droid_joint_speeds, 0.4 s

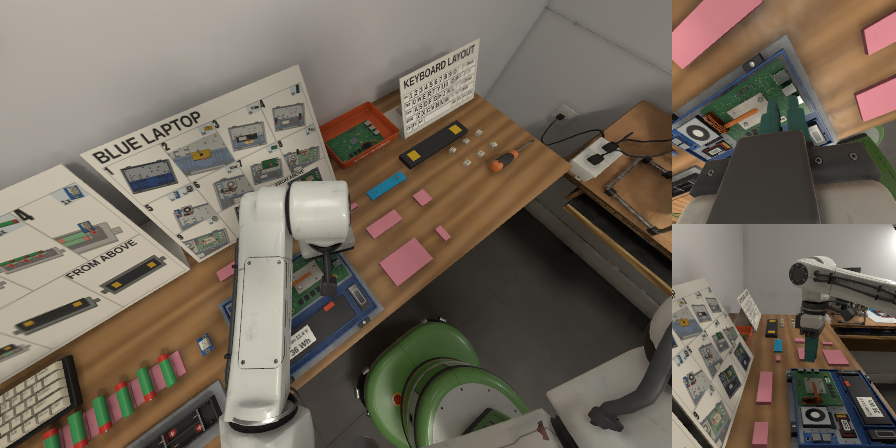R joints -93 58 103 126 -57 -99 -13, 604 104 80, 0 0 -100, -34 -94 0, 13. Torso joints 493. Base. Head -35 68. Camera 489 162 568, 31 -22 -93, -57 -82 0

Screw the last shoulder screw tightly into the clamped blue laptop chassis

[0.86, -0.01, -0.06, -0.08, -0.01, -0.01, -1.05, 0.86, 0.001, 0.000, 0.000, 0.000, 0.00, 0.00]
